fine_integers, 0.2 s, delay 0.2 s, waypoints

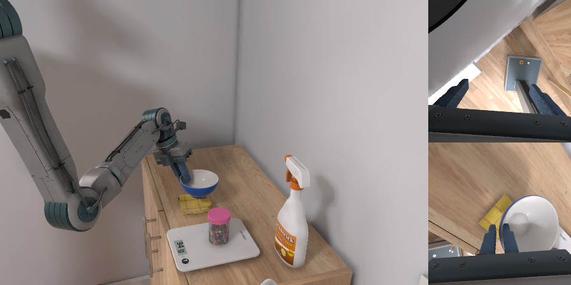R 510 -390 85, 17 -33 -93, 0 -94 34, 12. L 342 340 438, 0 0 -100, 0 -100 0, 110. Camera -370 -948 678, 81 42 -41, 46 -89 1
51049,-38992,8527,27892,420,2427,1208,34202,33969,43816,-31411,-3,36,11000

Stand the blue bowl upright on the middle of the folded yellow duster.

50584,-37647,5127,27985,383,2294,0,34204,33897,43843,-31411,-7,18,11000
